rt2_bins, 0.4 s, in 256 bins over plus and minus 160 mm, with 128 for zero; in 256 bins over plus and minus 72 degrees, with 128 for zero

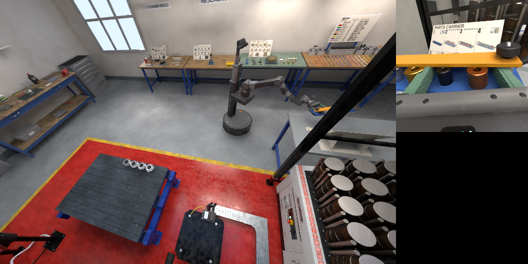R 991 40 210, 92 -39 3, -39 -92 -1, 97. Base. Camera 1028 -1610 1317, -54 35 -77, 65 76 -11

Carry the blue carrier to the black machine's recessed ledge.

0 127 127 128 128 128 127 18 63 46 128
